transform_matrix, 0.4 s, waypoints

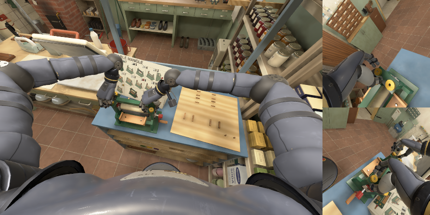R 426 78 220, 0 0 -100, -19 98 0, 36, tips 14 21 124, 24 72 126, 6 71 125, -10 40 64, -21 39 57. L 461 307 221, 0 0 -100, 83 -56 0, 37, tips 14 -20 124, 24 -72 125, 6 -72 125, -10 -40 66, -21 -39 59. Base. Camera 118 5 746, 52 3 -85, 6 -100 0
right matrix: -0.981 -0.193 0.003 0.426 -0.193 0.981 -0.001 0.078 -0.003 -0.001 -1.000 0.220; gripper: 0.036; thumb: 0.014 0.021 0.124; index: 0.024 0.072 0.126; middle: 0.006 0.071 0.125; ring: -0.010 0.040 0.064; little: -0.021 0.039 0.057
left matrix: 0.555 0.832 0.001 0.461 0.832 -0.555 -0.001 0.307 0.000 0.001 -1.000 0.221; gripper: 0.037; thumb: 0.014 -0.020 0.124; index: 0.024 -0.072 0.125; middle: 0.006 -0.072 0.125; ring: -0.010 -0.040 0.066; little: -0.021 -0.039 0.059
base: 0.000 0.000 0.000

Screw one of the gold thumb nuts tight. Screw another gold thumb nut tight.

right matrix: -0.902 -0.431 0.003 0.427 -0.431 0.902 0.002 0.077 -0.003 0.000 -1.000 0.222; gripper: 0.035; thumb: 0.015 0.021 0.125; middle: 0.007 0.071 0.125; ring: -0.010 0.040 0.066; little: -0.021 0.039 0.060
left matrix: 0.291 0.957 0.000 0.462 0.957 -0.291 0.000 0.306 0.000 0.000 -1.000 0.223; gripper: 0.035; thumb: 0.014 -0.021 0.124; ring: -0.010 -0.040 0.065
base: 0.000 0.000 0.001
